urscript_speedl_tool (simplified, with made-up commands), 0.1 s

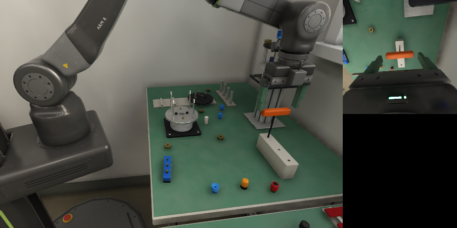R 306 270 506, 0 100 0, 99 0 13, 100. Base. Camera 1259, 0 51 86, 100 1 0

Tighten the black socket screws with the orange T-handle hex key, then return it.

speedl(in_tool([-0.002, -0.009, 0.061, 0.00, 0.00, 0.00]), a=5)
rq_move(23)
set_base([0.000, 0.000, 0.00])
